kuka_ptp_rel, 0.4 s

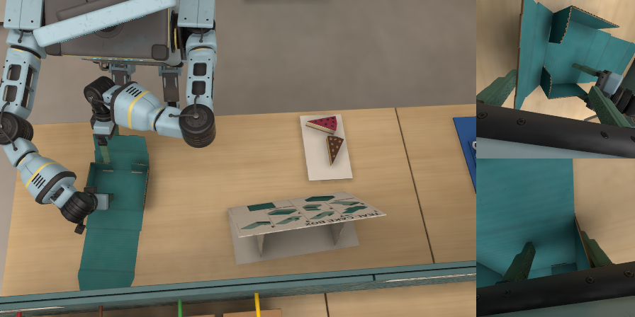R joints 108 11 -87 62 97 -100 -129, 523 -72 758, -43 -1 -90, 1 -100 1, 69. L joints 126 8 -93 125 68 -97 25, 388 -21 876, 44 0 -90, 90 -1 44, 110. Torso joints 333. Base. Camera 904 338 2090, -37 4 -93, -2 100 5

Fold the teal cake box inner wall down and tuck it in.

R: GRIP(69.7)
L: PTP_REL {A1 -0.15, A2 0.85, A3 -0.07, A4 -2.33, A5 -0.34, A6 1.18, A7 -3.09}
L: GRIP(92.3)
